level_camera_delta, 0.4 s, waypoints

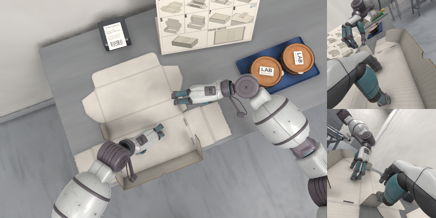R 82 974 210, -51 86 0, -86 -51 -4, 33, tips 24 36 151, 30 90 154, 6 90 155. L -60 1057 53, 0 100 1, -78 1 -63, 94, tips 20 0 153, 29 -113 155, 6 -115 154. Base. Camera 1079, 0 98 18, 100 0 0

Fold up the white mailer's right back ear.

R545517523499500511503t500495501i500500500m500500499 L498518499498500500498t501497500i500500500m500500501 B500500500
